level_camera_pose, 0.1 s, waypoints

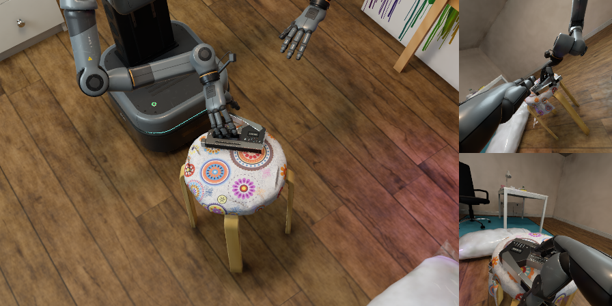R -68 1500 1081, 48 84 -25, -16 -20 -97, 96, tips 17 -13 122, 29 106 124, 6 107 125, -18 107 121. L 147 1423 1311, -18 94 -28, 47 34 82, 28, tips 58 -103 74, 33 -143 96, 6 -153 101, -22 -142 101. Camera 1980, -5 84 54, 100 5 0
R483875520548584475484480403096t500500500i500500500m500500500r500500500 L537856578482594472547534582028t500500500i500500500m500500500r500500500

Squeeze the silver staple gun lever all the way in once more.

Rm500501500 L536856578482594472547533582027m500499499r500497495
